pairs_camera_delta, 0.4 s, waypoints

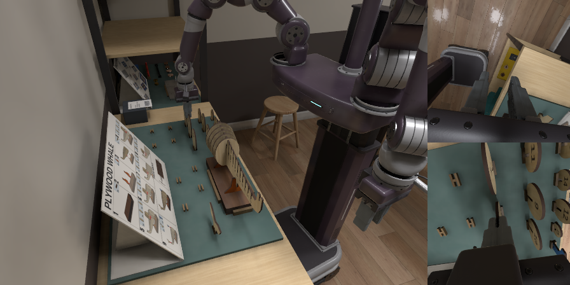R -113 -125 1164, 1 81 59, 96 -17 21, 4. L 334 166 576, 0 80 60, -90 26 -35, 32. Base. Camera 708, -1 -80 -59

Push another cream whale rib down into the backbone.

R: position x=-1 y=-38 z=-31 rotation rx=+0.0 ry=-0.5 rz=-0.5 grip=-4 | L: position x=+0 y=+0 z=+0 | base forward=+0 left=+0 turn_left=+0.0
